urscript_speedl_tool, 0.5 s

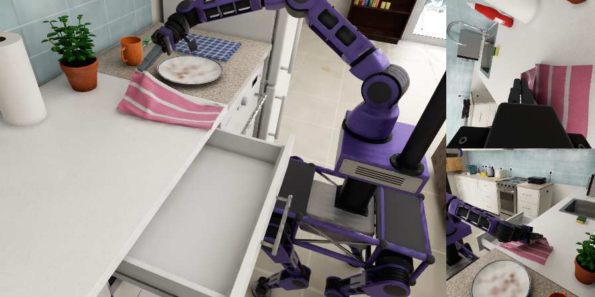R -219 430 898, -52 49 -70, 8 84 53, 2. Camera 1462, 4 63 78, 100 -6 0

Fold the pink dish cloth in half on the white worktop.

speedl(in_tool([0.015, 0.065, -0.021, -0.07, 0.01, -0.03]), a=5)
rq_move(255)
